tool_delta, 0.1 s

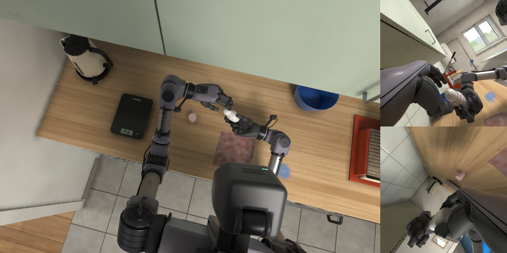R 181 974 290, -67 -71 23, -67 70 23, 33, tips 15 22 124, 23 70 126, 5 70 125, -12 43 56, -28 40 51. L 130 920 307, 67 71 -23, -72 69 7, 45, tips 16 -16 124, 23 -77 126, 5 -77 125, -11 -40 66, -27 -37 59. Base. Camera 2094, 0 97 24, 100 0 0

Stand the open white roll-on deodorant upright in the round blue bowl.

R500500500500500500485t504538486i498479493m500481492r500500500l500500500 L501500518500500500491t499496500i499506500m500505500r500500500l500500500 B500500500
